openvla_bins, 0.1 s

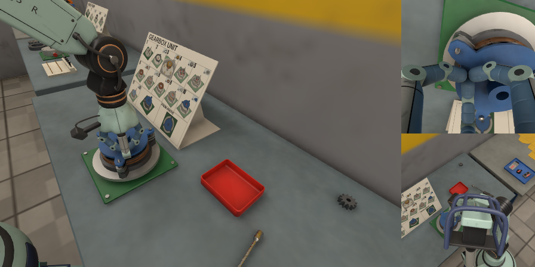R -196 47 538, -3 78 62, -40 -58 71, 4, tips 0 -11 132, 9 5 133, -9 5 133. Base. Camera 465, 3 -78 -62

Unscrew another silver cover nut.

128 128 128 128 128 128 16 128 126 128 130 129 128 126 129 128 128 128 128
